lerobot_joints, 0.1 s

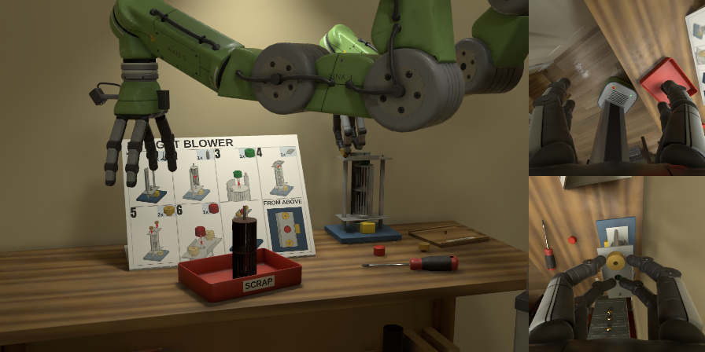R joints 18 33 31 50 103 157 127, 586 -397 1083, -9 -12 -99, 80 -60 0, 28, tips 18 -22 147, 18 21 147, -18 11 143, -18 -9 142. L joints 11 -8 90 33 116 152 -138, 516 280 1113, 0 0 -100, 45 -89 0, 126, tips 18 74 147, 18 -74 147, -18 -74 147, -18 74 147. Torso joints 841. Base. Camera -372 916 1298, 68 -71 -18, -72 -69 0
{"right_j1.pos": 18.0, "right_j2.pos": 32.8, "right_j3.pos": 30.7, "right_j4.pos": 50.4, "right_j5.pos": 103.0, "right_j6.pos": 157.4, "right_j7.pos": 126.7, "right_grip.pos": 22, "right_thumb_x.pos": 18.4, "right_thumb_y.pos": -22.4, "right_thumb_z.pos": 146.7, "right_index_x.pos": 18.4, "right_index_y.pos": 21.4, "right_index_z.pos": 146.6, "right_middle_x.pos": -18.4, "right_middle_y.pos": 10.5, "right_middle_z.pos": 143.0, "right_ring_x.pos": -18.4, "right_ring_y.pos": -8.8, "right_ring_z.pos": 142.3, "left_j1.pos": 10.9, "left_j2.pos": -8.0, "left_j3.pos": 89.7, "left_j4.pos": 32.9, "left_j5.pos": 116.4, "left_j6.pos": 152.4, "left_j7.pos": -138.1, "left_grip.pos": 100, "left_thumb_x.pos": 18.4, "left_thumb_y.pos": 74.0, "left_thumb_z.pos": 146.6, "left_index_x.pos": 18.4, "left_index_y.pos": -74.1, "left_index_z.pos": 146.5, "left_middle_x.pos": -18.4, "left_middle_y.pos": -74.1, "left_middle_z.pos": 146.5, "left_ring_x.pos": -18.4, "left_ring_y.pos": 74.1, "left_ring_z.pos": 146.5, "t1.pos": 841.3, "forward.pos": 0.0, "left.pos": 0.0, "turn_left.pos": 0.0}

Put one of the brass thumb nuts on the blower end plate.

{"right_j1.pos": 17.9, "right_j2.pos": 29.8, "right_j3.pos": 33.5, "right_j4.pos": 51.7, "right_j5.pos": 109.3, "right_j6.pos": 149.9, "right_j7.pos": 105.8, "right_grip.pos": 29, "right_thumb_x.pos": 18.4, "right_thumb_y.pos": -27.4, "right_thumb_z.pos": 146.7, "right_index_x.pos": 18.4, "right_index_y.pos": 25.9, "right_index_z.pos": 146.6, "right_middle_x.pos": -18.4, "right_middle_y.pos": 23.5, "right_middle_z.pos": 146.0, "right_ring_x.pos": -18.4, "right_ring_y.pos": -22.8, "right_ring_z.pos": 146.3, "left_j1.pos": 10.9, "left_j2.pos": -8.0, "left_j3.pos": 89.7, "left_j4.pos": 32.9, "left_j5.pos": 116.4, "left_j6.pos": 152.4, "left_j7.pos": -138.1, "left_grip.pos": 100, "left_thumb_x.pos": 18.4, "left_thumb_y.pos": 74.0, "left_thumb_z.pos": 146.6, "left_index_x.pos": 18.4, "left_index_y.pos": -74.1, "left_index_z.pos": 146.5, "left_middle_x.pos": -18.4, "left_middle_y.pos": -74.1, "left_middle_z.pos": 146.5, "left_ring_x.pos": -18.4, "left_ring_y.pos": 74.1, "left_ring_z.pos": 146.5, "t1.pos": 841.3, "forward.pos": 0.1, "left.pos": 0.0, "turn_left.pos": 0.0}
